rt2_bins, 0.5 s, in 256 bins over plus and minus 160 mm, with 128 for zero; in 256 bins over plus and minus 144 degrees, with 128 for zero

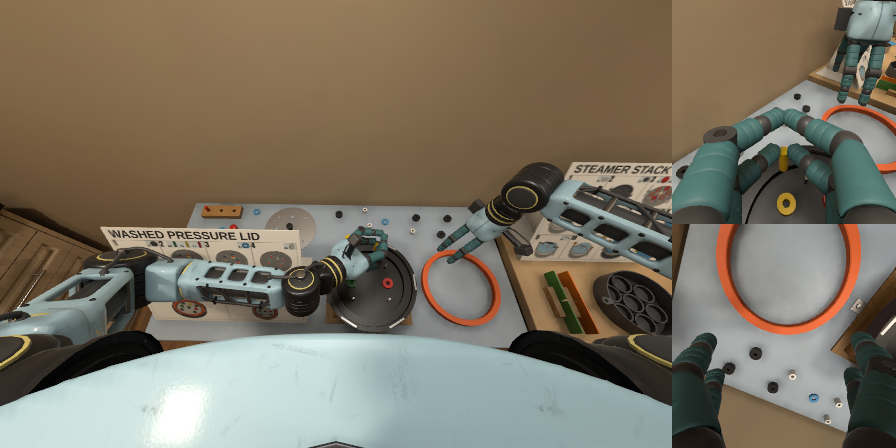R 363 -336 154, 0 0 -100, -48 88 0, 112, tips 19 -66 131, 19 66 131, -19 66 131, -19 -66 131. L 346 -101 198, 60 -73 -32, -77 -64 1, 0, tips 19 6 130, 19 -6 130, -19 -11 131, -19 10 131. Base. Head 0 60. Camera 119 -1 679, 49 0 -87, 0 -100 0

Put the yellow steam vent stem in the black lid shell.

0 128 128 128 128 128 128 0 128 128 128 128 128 128 128 128 128 128 128 128 122 132 83 128 128 128 255 128 128 128 128 128 128 128 128 128 128 128 128 128 128 128 128 128
